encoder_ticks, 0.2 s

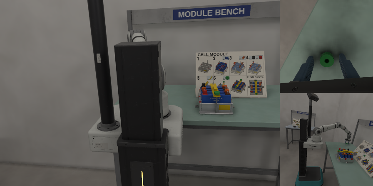R joints -19 67 54 0 59 -20, 740 229 18, -1 0 -100, 62 -78 0, 53. Torso joints 573. Base. Camera -898 -154 532, 93 20 -31, 19 -98 -6
1837,2813,2666,2049,2715,1822,53,573,0,0,2048

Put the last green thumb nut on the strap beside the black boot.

1837,2816,2663,2049,2715,1823,14,573,0,0,2048
